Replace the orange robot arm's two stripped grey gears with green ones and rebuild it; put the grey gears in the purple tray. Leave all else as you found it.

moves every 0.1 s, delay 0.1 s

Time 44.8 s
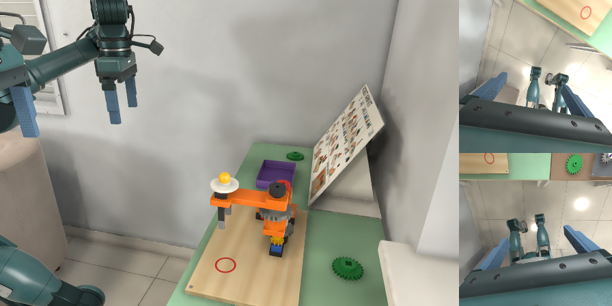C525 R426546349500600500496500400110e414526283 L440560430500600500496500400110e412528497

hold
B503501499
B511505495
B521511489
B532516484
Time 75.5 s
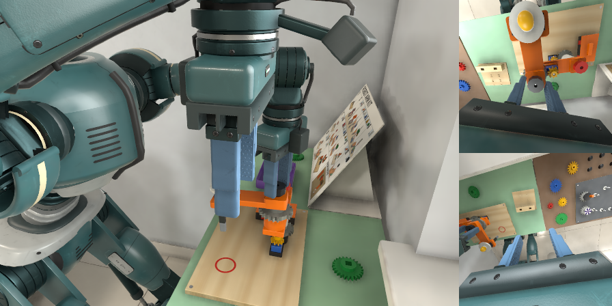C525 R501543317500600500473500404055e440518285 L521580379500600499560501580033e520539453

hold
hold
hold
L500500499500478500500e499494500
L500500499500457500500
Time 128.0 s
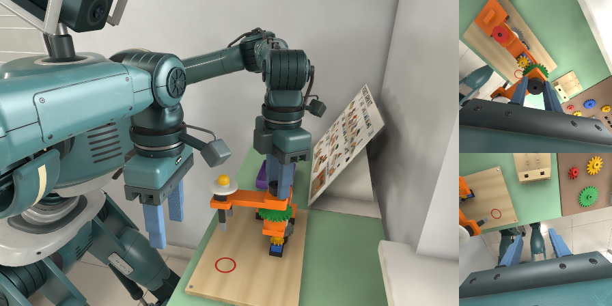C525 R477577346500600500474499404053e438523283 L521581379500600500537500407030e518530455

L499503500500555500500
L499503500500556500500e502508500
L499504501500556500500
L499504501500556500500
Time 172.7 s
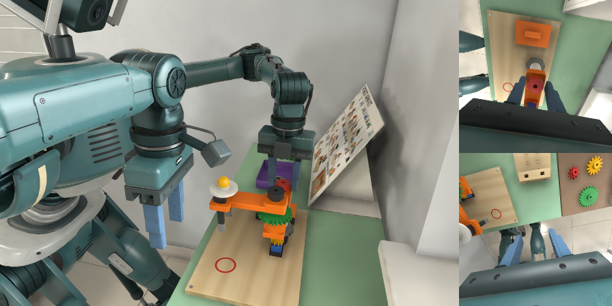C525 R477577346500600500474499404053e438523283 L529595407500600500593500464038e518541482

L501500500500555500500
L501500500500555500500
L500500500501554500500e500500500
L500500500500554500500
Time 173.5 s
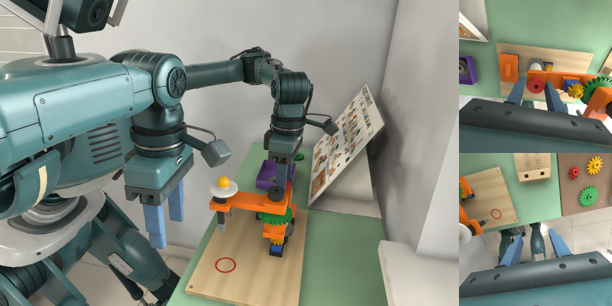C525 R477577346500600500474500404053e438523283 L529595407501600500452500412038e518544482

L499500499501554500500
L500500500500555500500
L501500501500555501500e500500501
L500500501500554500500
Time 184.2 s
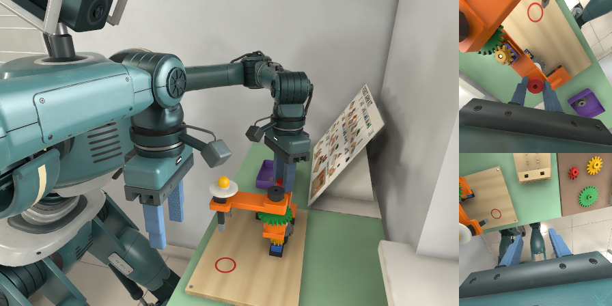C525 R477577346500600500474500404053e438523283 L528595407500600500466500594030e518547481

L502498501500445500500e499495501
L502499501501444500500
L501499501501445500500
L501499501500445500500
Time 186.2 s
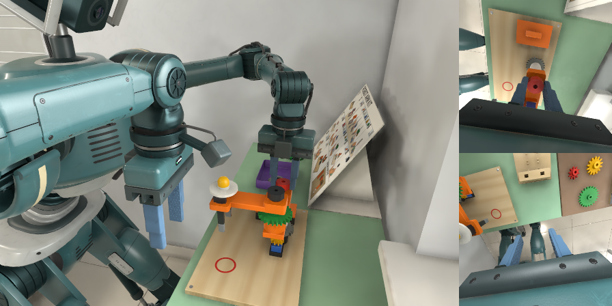C525 R477577346500600500474499404053e438523283 L529594407500600500596500473030e518540482

L500499499500498500509
hold
hold
hold
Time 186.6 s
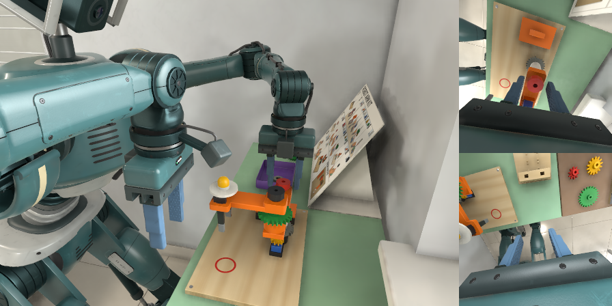C525 R477577346500600500474500404053e438523283 L529594407500600500597500477045e518540481

hold
hold
hold
L500500500500504500500
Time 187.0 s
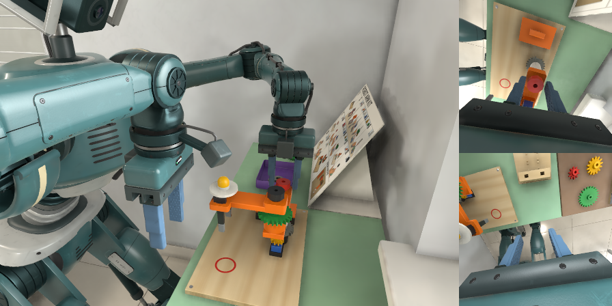C525 R477577346500600500474499404053e438523283 L529594407500600500597500477039e518540481

L500500501500522500500
L500500501500543500500
L501500500500553500500e500501501
L501500500500554500500
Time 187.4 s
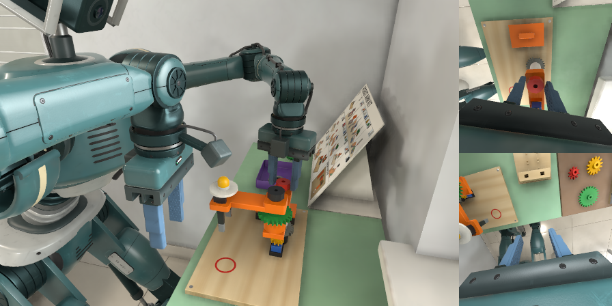C525 R477577346500600500474499404053e438523283 L529594407500600500579500439039e518541481

L500500500500554500500
L500500500500554500500
L500500500500555500500e500501500
L500500500500554500500
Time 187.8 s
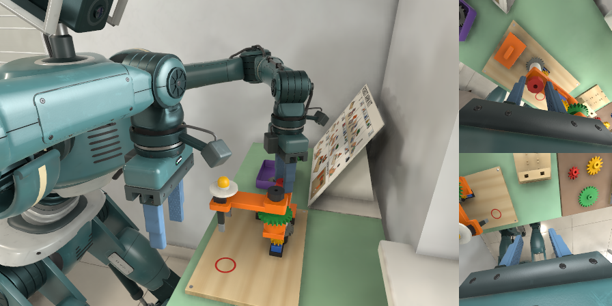C525 R477577346500600500474499404053e438523283 L529594407500600500521500402039e518542481

L500500500500555500500
L500500500500555500500
L500500500501554500500e500500500
L500500500501554500500
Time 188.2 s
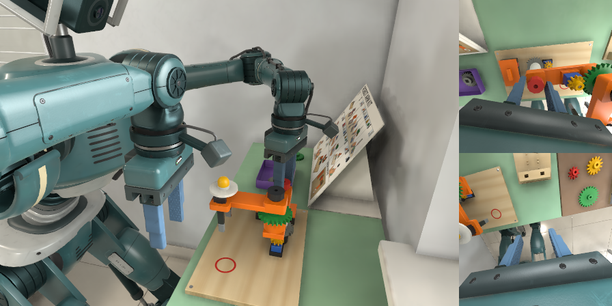C525 R477577346500600500474500404053e438523283 L529594407500600500436500423039e518544482

L500500500500554500500
L500500500500555500500
L500501501500555500500e500501501
L500500500500555500500
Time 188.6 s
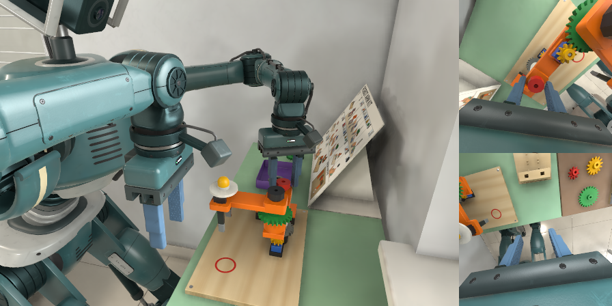C525 R477577346500600500474500404053e438523283 L529594407500600500401500483039e518545481

L500499500500554500500
L499500500500554500500
L500500500500555500500e500501500
L500500500500555500500
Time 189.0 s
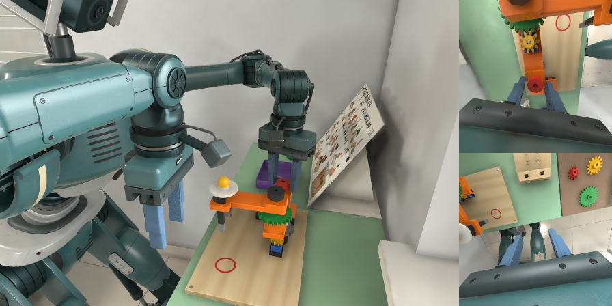C525 R477577346500600500474499404053e438523283 L528594407500600500426500567039e518546481

L500500500500555500500
L499500500500554500500
L499500500500555500500e500500500
L500500500500554500500
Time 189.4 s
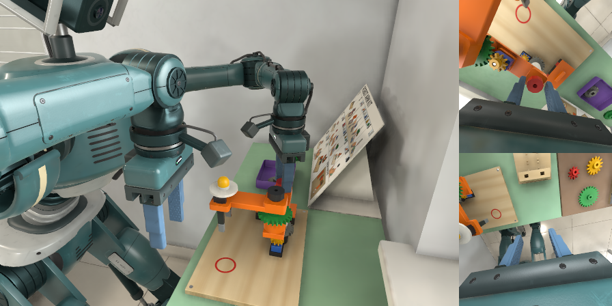C525 R477577346500600500474499404053e438523283 L528594407500600500498500600039e518547481

L500500500500554500500
L500500499500555500500
L500500500500555500500e500499499
L501500500500551500500
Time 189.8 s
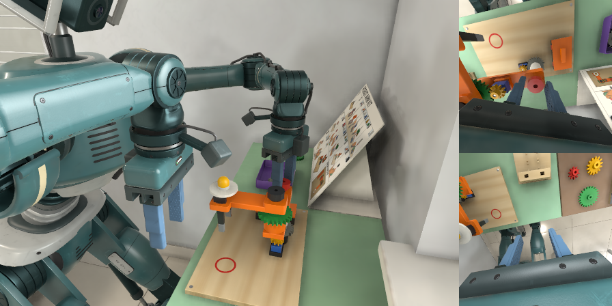C525 R477577346500600500474499404053e438523283 L528594407500600500571500571039e519548481

L501500500500532500500
L500500500500512500500
hold
L500500500500500500483
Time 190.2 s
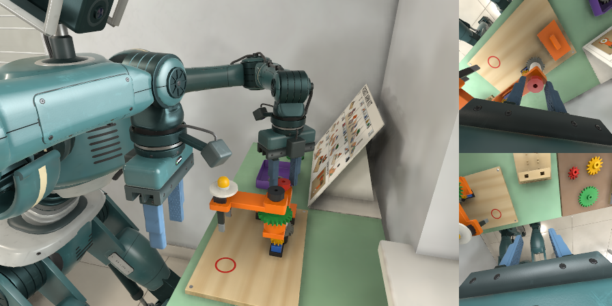C525 R477577346500600500474500404053e438523283 L529594407500600500592500538039e519547481

hold
hold
hold
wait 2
L500500501500477500500
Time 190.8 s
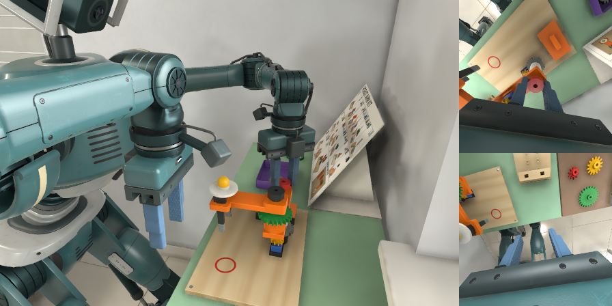C525 R477577346500600500474499404053e438523283 L529594407500600500592500538030e519547481

L500500501500454500500
L500500501500446500500e500498500
L500500501500445500500
L500500500500445500500
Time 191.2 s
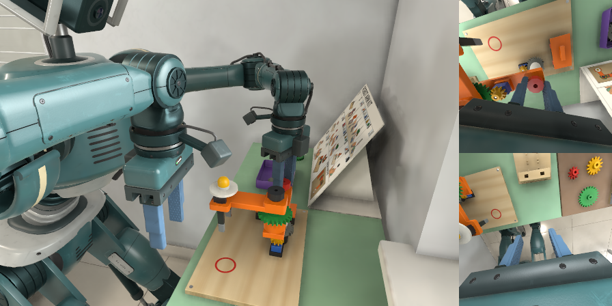C525 R477577346500600500474499404053e438523283 L529594407500600500561500579030e518547481

L500501500500444500500e500497499
L500501500500445500500
L500501500500445500500
L500501500500445500500e500498499
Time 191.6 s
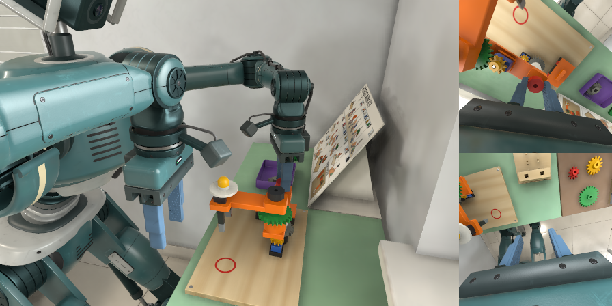C525 R477577346500600500474499404053e438522282 L528594407500600500484500599030e518546481

L501501500500445500500
L501500500500445500500
L501500501500445500500e499495502
L500500501500445499500
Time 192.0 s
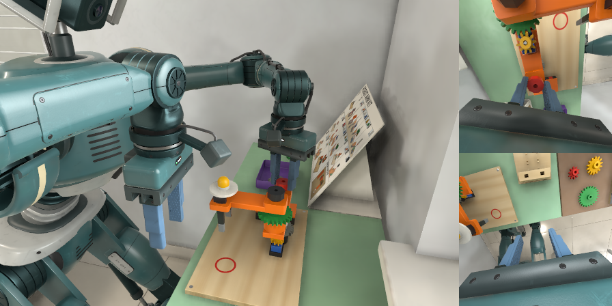C525 R477577346500600500474500404053e438523282 L528594407500600500417500556030e518546481

L500500501501445500500
L501500501500445500500
L501500500500445500500
L501500500500445500500e500496499
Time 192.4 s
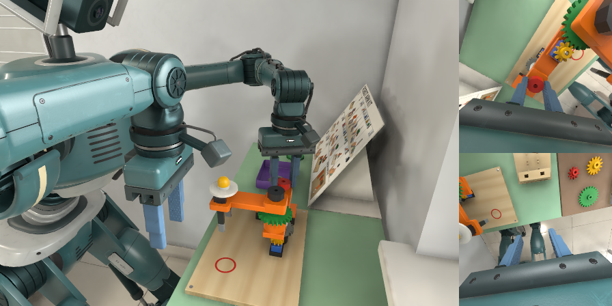C525 R477577346500600500474500404053e438523283 L528594407500600500402500478030e518544481

L501500500500445500500
L501501500500444500500
L501501500500444500500e499496501
L501501500500445500500
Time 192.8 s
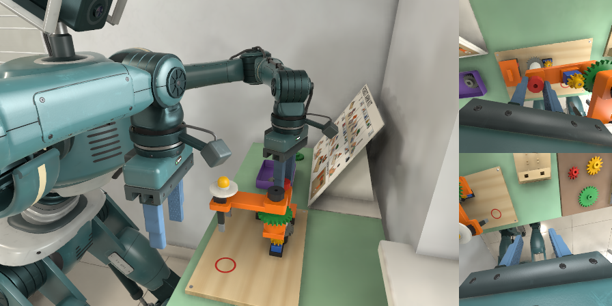C525 R477577346500600499474499404053e438523283 L529594407500600500440500420030e518544481

L500501500500445500500
L501501500500446500500
L501500500500445500500e500495499
L501500500500445500500
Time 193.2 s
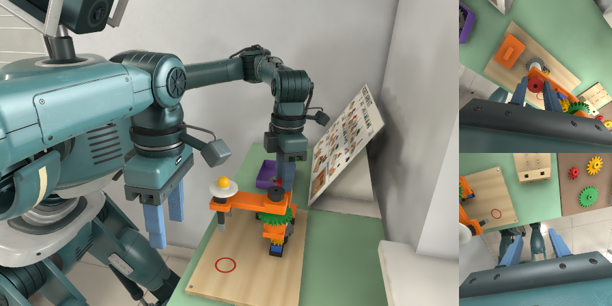C525 R477577346500600500474500404053e438523283 L529594407500600500517500402030e518542481

L501500499500449499500
L500499499500467499500
L500497499
L500497499500498500500
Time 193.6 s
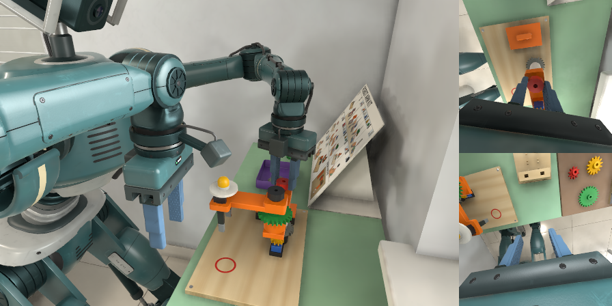C525 R477577346500600499474499404053e438523283 L529594407500600501582500443030e518541481

hold
hold
hold
hold
L500494500
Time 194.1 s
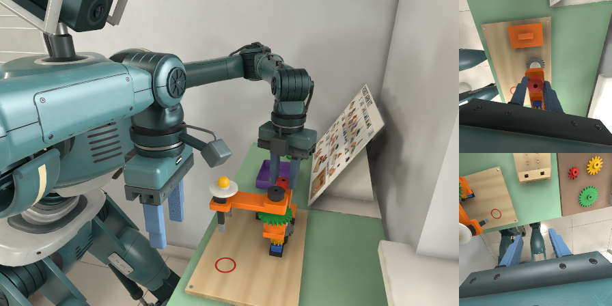C525 R477577346500600500474499404053e438523283 L529593407500600501583500444030e518540481

L499488500500501500500
L495486503500505500500
L488488507500511500500
L478497511500519500500
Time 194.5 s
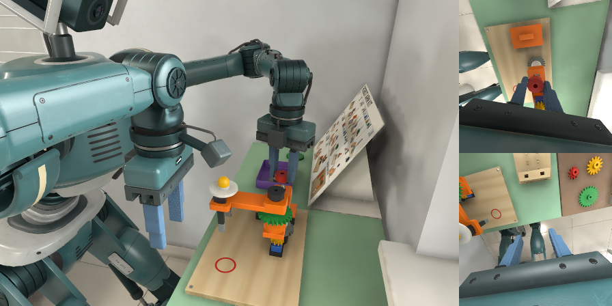C525 R477577346500600500474500404053e438523282 L527589408500600501580500440030e518539481

L468508514500527500500e495502516
L462522517500532501500e495509517
L460532518500533501500e495514517
L466543515500528501500
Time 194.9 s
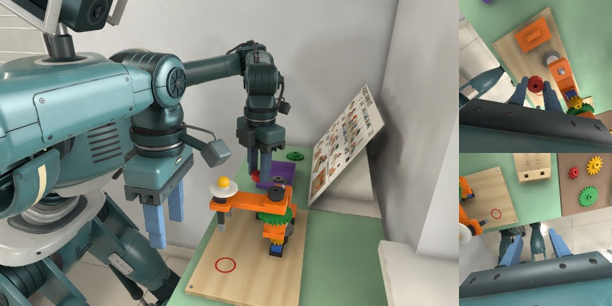C525 R477577346500600500474500404053e438523282 L516592413501600500555500416030e516540488

L476551510500520500500
L487556506500511500500
L495555504500504500500
L498546502
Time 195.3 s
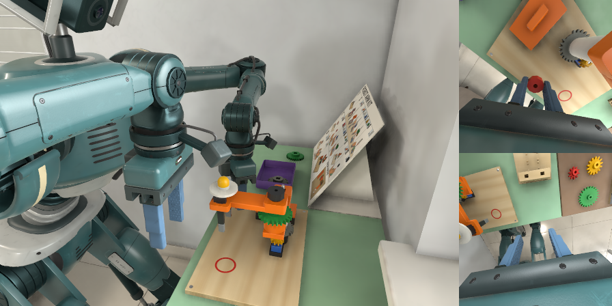C525 R477577346500600500474500404053e438523283 L505616418500600500525500403030e515551492

L499533500500500500500
L501520499
L501512500500500500514
L501506500500500500509
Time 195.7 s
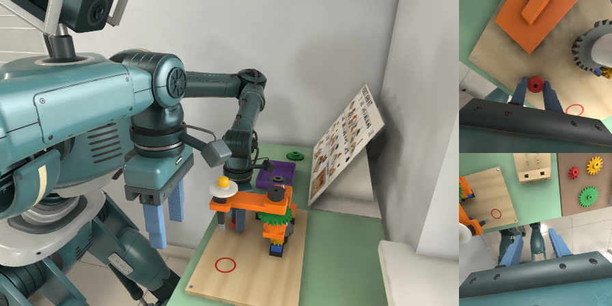C525 R477577346500600500474500404053e438523283 L504629418500600501525501403031e515559491

hold
L500500500
hold
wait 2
R508498510 L500488500e501490501
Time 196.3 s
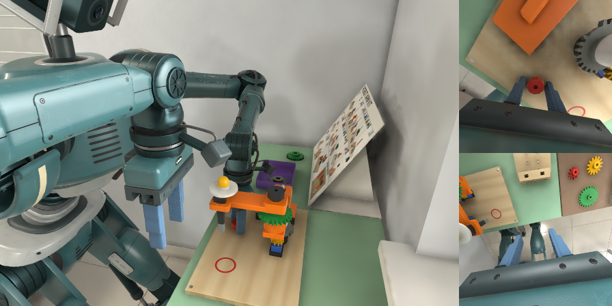C525 R477577346500600500474499404053e438523283 L504630418500600501525501403039e515560491

R518495522 L501475502500500500510
R526492533501500499500 L503465511
R530491540 L506462522
R533491543501500499500e540484536 L509462531
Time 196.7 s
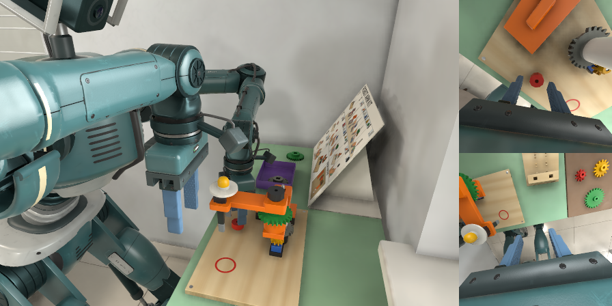C525 R483575355500600500474500404053e448519289 L505621420500600500525500403049e514554494

R536491543502500499500e537486539 L510464537
R539491542e534490540 L509466541
R540491543502500499500 L509469543
R539490543 L510475542
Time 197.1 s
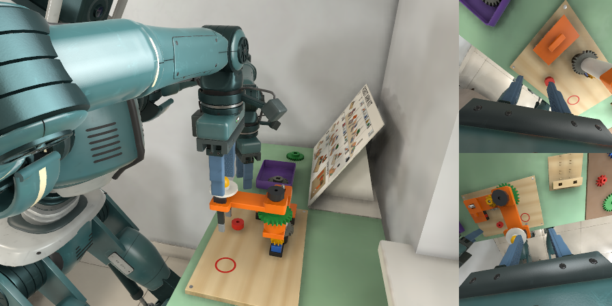C525 R499571373501600502473502404053e464513305 L509605435501600500525500403049e504547510

R539490544501500498500 L511482539
R537495544501500498500 L508494526
R535503544502500498500e521504547 L504504514
R531518539 L503506506
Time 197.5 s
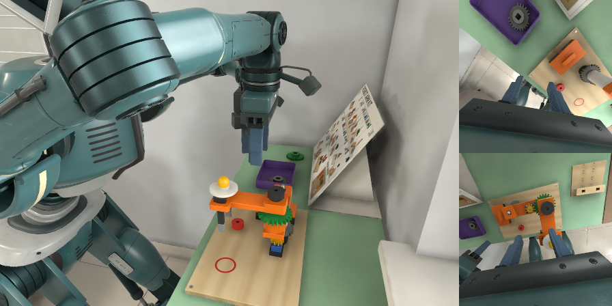C525 R515567392502600503474503404053e477513325 L513597451500600500525500403049e491546523

R528531532 L502503503
R520540522 L501501502
R513544513 L501500501
R506538505
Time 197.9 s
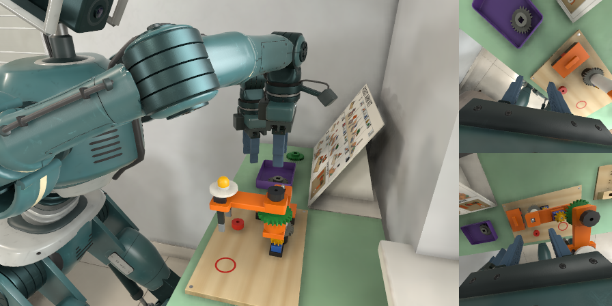C525 R526579406502600504473505404053e484520341 L514599453500600500525500403049e490547524

R502528501501500499500
R501516500
R501508499
R501503500
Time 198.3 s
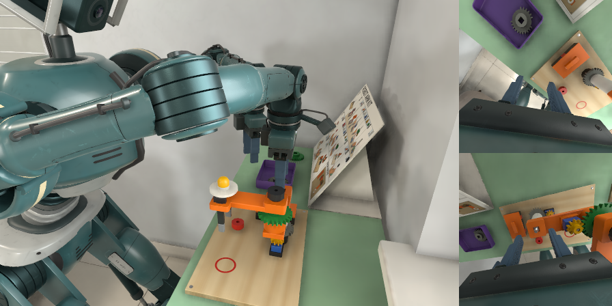C525 R528591408503600505474506404053e487527342 L514599453500600501525501403049e490547524

hold
hold
R500500499
hold
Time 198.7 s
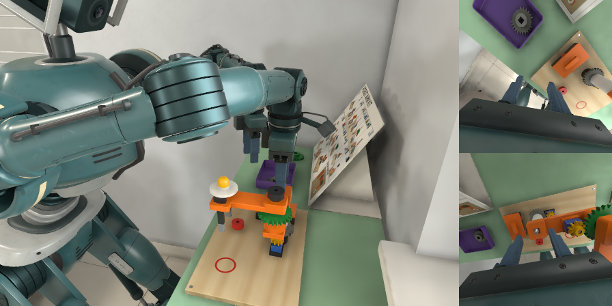C525 R528592408503600505473506404053e487527342 L514599453500600501525501403049e490547524

hold
hold
R501506498
R502511497
R502514497
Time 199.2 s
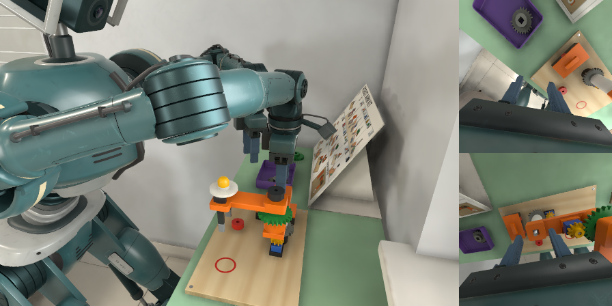C525 R528594407503600505473506404053e487527341 L514599453500600501525500403049e490547524

R500513499
R499508500
hold
hold
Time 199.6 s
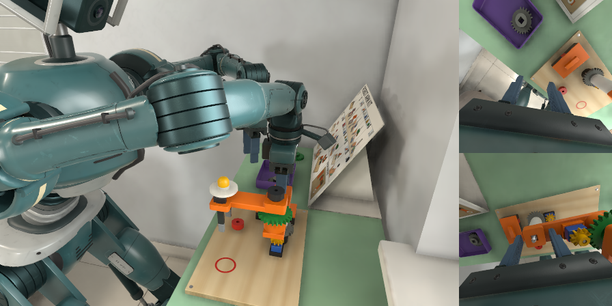C525 R529598406503600505473506404053e488530341 L514599453500600501525501403049e490547524

R500500500500500500477
hold
hold
R500500500
hold
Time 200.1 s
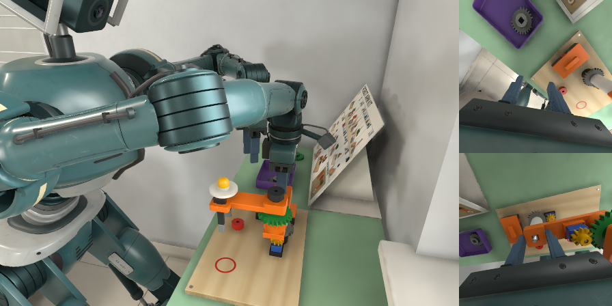C525 R529598407504600505473506404040e488530341 L514599453500600501525500403049e490547524

hold
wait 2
R500499499497500502500
R500497500495499503500
R500489500
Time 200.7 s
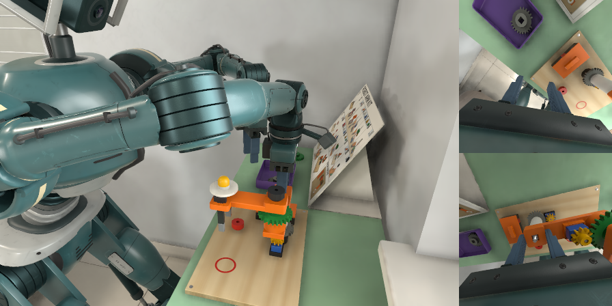C525 R529598407502600503474504404040e488530342 L514599453500600501525501403049e490547524

R500480500498500501500e497487506
R500475499
R500474499
R500473495
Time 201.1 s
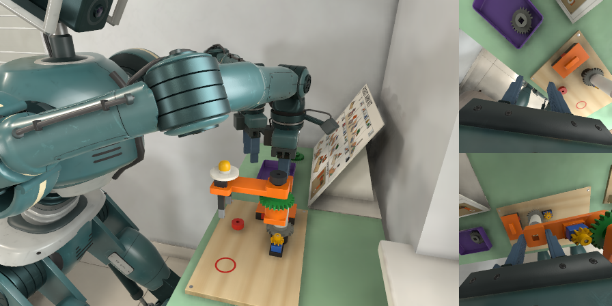C525 R529590407501600501474501403040e487526344 L514599453500600501525501403049e490547524

R500472491
R500476483
R501481475 L500499498
R501485463 L504494488
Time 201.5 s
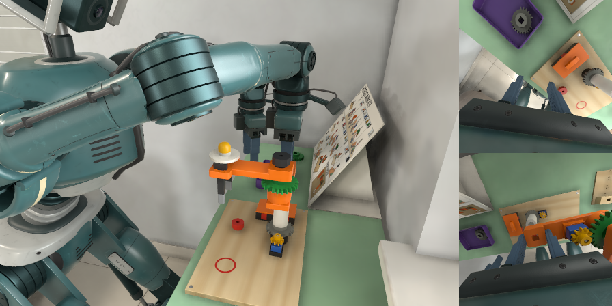C525 R529579402501600501474501403040e485521341 L514599453500600501525500403049e490547524

R501487453 L509489477
R503490446 L512485464e531486471
R504493444e485497464 L513482455e535485461
R505494442e484498466 L514481451e535486456
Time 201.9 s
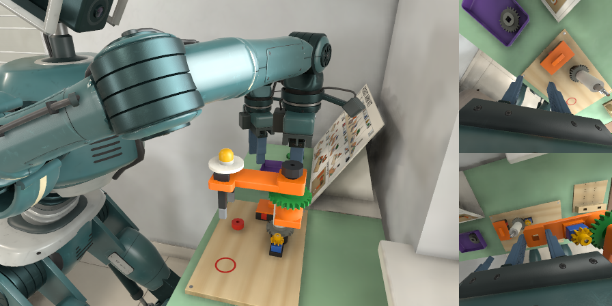C525 R530575381501600501474502403040e480519326 L518594441500600501525501403049e498544516

R505494440e483501467 L515482450e532487453
R504496440e483504468 L516487448
R503497440e482504471 L517494449
R502498442e482503474 L514508457
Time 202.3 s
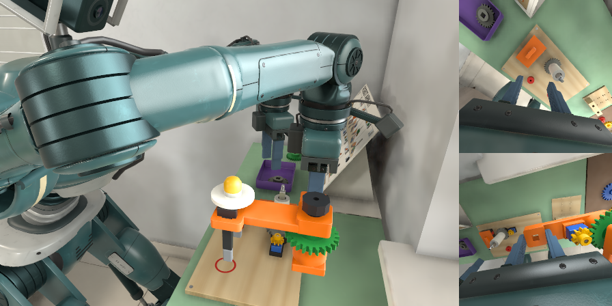C525 R532573356501600502474502403040e473520311 L524587419500600501525501403049e512538496

R502500443 L510521467
R503508445 L506525481
R503517450 L504523493
R502521466 L502516499
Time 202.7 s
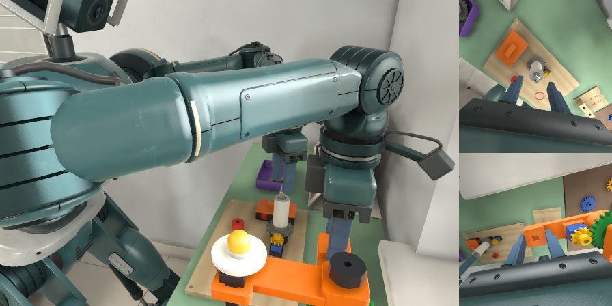C525 R533575331501600502474502403040e465523300 L528595407500600501525501403049e518540481

R501520483 L501508500
R501514493 L500504500
R500507497
R500502499
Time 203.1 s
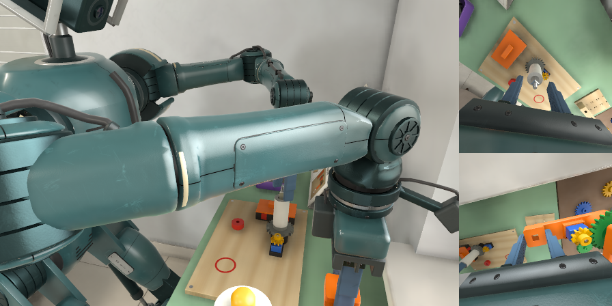C525 R534583324501600501474501403040e463528296 L529598407500600501525501403049e518543481

R499500499
hold
R500499500498500501500
hold
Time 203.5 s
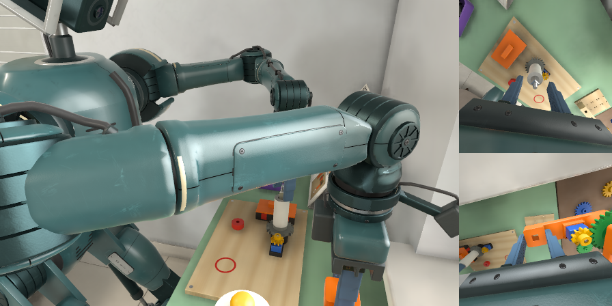C525 R533583324501600501474501403040e463529295 L529598407500600501525501403049e518543481

hold
hold
L500505501
L501510502
L501513501
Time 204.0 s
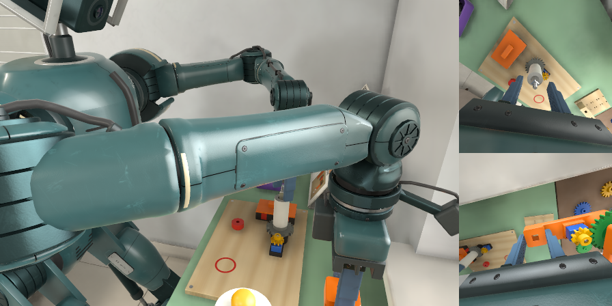C525 R534583324500600500474500403040e464528296 L529599407500600501525500403049e518543481

L501514500
L500514500
L500512500
L499508500
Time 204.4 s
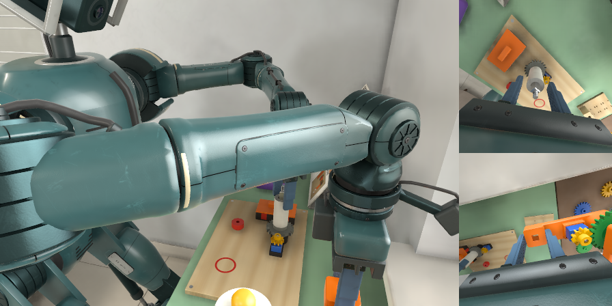C525 R534583324500600500474500403040e464528296 L529604407500600501525501403049e518546481

hold
hold
L500499500499499500474
hold
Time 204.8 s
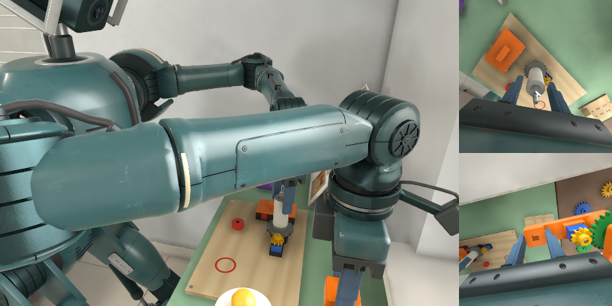C525 R534583324500600500474500403040e464528296 L529607407500600501525501403049e518547481

L500500501500500500500
hold
hold
hold
